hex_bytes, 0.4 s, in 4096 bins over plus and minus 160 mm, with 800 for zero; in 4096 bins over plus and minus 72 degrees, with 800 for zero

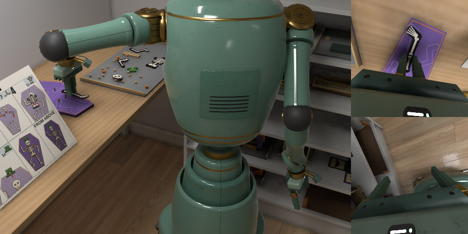R 496 1180 1181, 29 96 1, -50 16 -85, 110. L -407 814 1379, -1 100 0, -46 0 -89, 15. Base. Camera 1648, 0 56 83, 100 0 0

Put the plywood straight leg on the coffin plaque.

8008008008008008000008297F184280D80F800FFF800800800
